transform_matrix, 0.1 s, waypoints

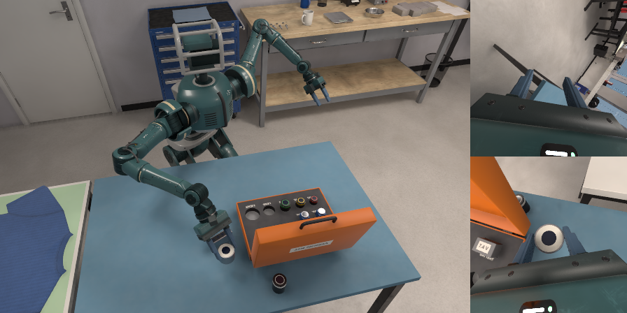R 613 -444 933, 67 -7 -74, -10 -100 0, 55. L 357 523 918, 70 0 -71, 71 -1 71, 60. Base. Camera 1025 -789 1857, -52 51 -69, 71 70 -3
right matrix: 0.739 -0.096 0.667 0.613 -0.069 -0.995 -0.067 -0.444 0.670 0.003 -0.742 0.933; gripper: 0.055
left matrix: 0.006 0.709 0.705 0.357 1.000 -0.005 -0.004 0.523 0.001 0.705 -0.709 0.918; gripper: 0.060
base: 0.000 0.000 0.000

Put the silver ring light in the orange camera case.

right matrix: 0.743 0.053 0.668 0.576 0.040 -0.999 0.035 -0.400 0.668 0.001 -0.744 0.945; gripper: 0.047
left matrix: 0.006 0.713 0.702 0.356 1.000 -0.005 -0.004 0.523 0.001 0.702 -0.713 0.917
